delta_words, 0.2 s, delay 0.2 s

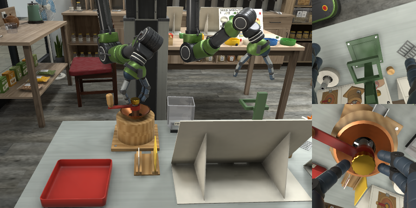R -75 432 958, 0 100 0, 82 0 57, 42, tips 0 -30 146, 12 29 146, -12 29 147. L 423 366 1081, 0 100 0, 95 0 -30, 126, tips 0 75 145, 12 -74 147, -12 -74 147. Base. Camera 1356, 1 43 90, 100 -1 0

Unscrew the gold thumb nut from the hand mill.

R right 0 tipaway 0 close 14t500506500i500492501m500492500 L right 0 B500500500
